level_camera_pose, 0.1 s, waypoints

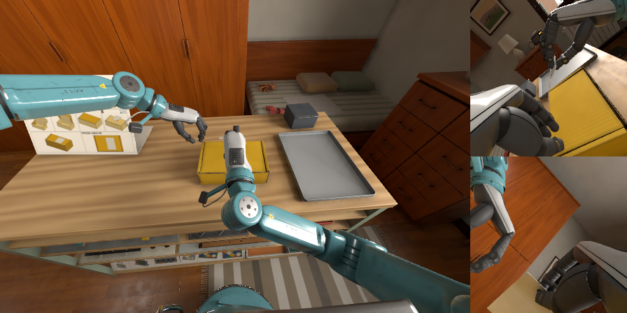R -8 323 361, -2 47 88, 0 -88 47, 0, tips 16 40 123, 20 51 125, 5 50 125. L -129 366 407, 16 99 5, -95 17 -28, 10, tips 15 -35 125, 21 -59 125, 4 -59 126. Base. Head -4 48. Camera 1331, 0 74 67, 100 0 0
R498581340498547588500412547000t500500500i500500500m500500500 L468591352516599505405517472010t500500500i500500500m500500500 B500500500 E500500

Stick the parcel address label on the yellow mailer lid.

R498590345497547588499412547000t501511496i500492497m499496498 L468591352517598505406518471010m500501499 E503496
